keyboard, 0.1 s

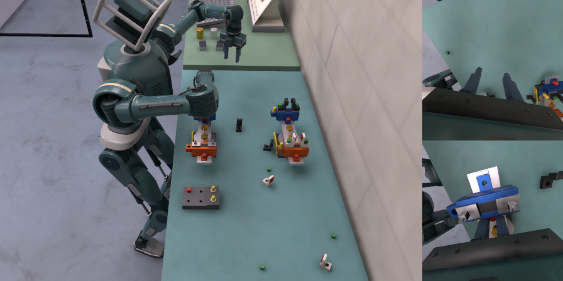R -11 1018 1162, 0 100 0, 100 0 1, 15. L 109 882 1428, 1 100 -1, 86 -1 -50, 47. Base. Camera 1110, 1 70 71, 100 -2 0

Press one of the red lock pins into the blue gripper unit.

R> f1 z15
